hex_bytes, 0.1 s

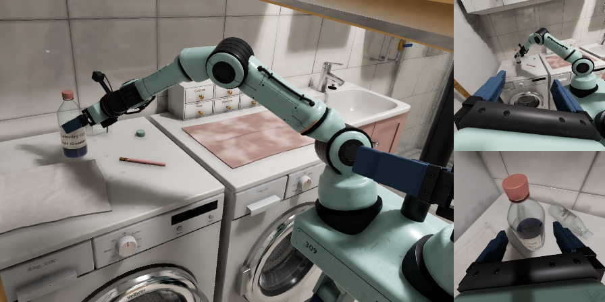R -392 466 970, -79 55 27, 33 1 94, 94. L 199 187 334, -52 20 83, 83 33 44, 94. Camera 582, 4 48 88, 100 -9 0

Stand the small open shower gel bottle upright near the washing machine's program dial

7C387176F81D8147E8007800800800800800800000
